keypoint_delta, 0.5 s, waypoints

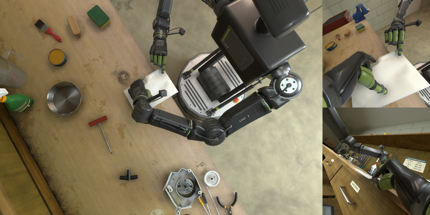R 0 1065 316, -4 47 -88, -3 -88 -47, 0, tips 15 39 125, 20 51 126, 7 45 63, -10 43 55, -22 42 51. L -67 1059 230, 25 95 16, 52 1 -85, 65, tips 16 10 124, 15 -96 126, 6 -44 75, -10 -40 66, -21 -39 60. Camera 1072, 0 99 13, 100 0 0

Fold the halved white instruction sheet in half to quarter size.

R500500500499500499499500500t501516494i500486494m500500501r500500500l501499501 L503482493496499507508501489t499491501i500502499m500500499r500500500l500500500
